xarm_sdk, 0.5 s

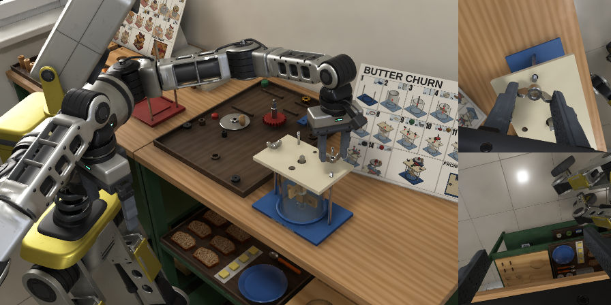R 250 -198 332, 0 0 -100, -91 41 0, 110. L 571 203 231, 0 0 -100, -85 -53 0, 39. Base. Camera 756 -806 970, -33 75 -58, 93 35 -7
right.set_servo_cartesian([249.7, -198.5, 331.7, 180.0, -0.2, -114.1])
right.set_gripper_position(850)
left.set_servo_cartesian([570.7, 203.4, 231.3, 179.8, 0.1, -58.1])
left.set_gripper_position(298)
base.move(0.0, 0.0, 0.0)

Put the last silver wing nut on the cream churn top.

right.set_servo_cartesian([249.5, -198.4, 331.6, 180.0, -0.2, -114.1])
left.set_servo_cartesian([572.1, 205.1, 207.8, 179.9, 0.0, -58.2])
left.set_gripper_position(248)
